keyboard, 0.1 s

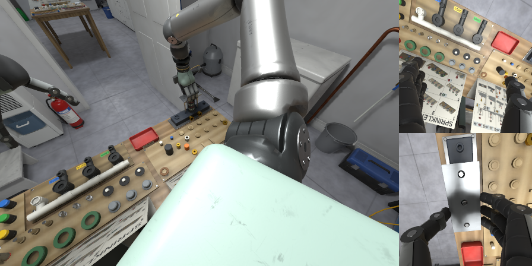R -60 479 623, 7 100 2, 60 -2 -80, 45, tips 0 -32 145, 23 30 146, 0 31 147, -23 30 146. L -387 259 250, 0 100 0, 54 0 84, 126, tips 0 76 145, 23 -74 147, 0 -74 147, -23 -74 147. Camera 622, 0 79 62, 100 0 0

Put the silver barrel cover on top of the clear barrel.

R> f1 x15
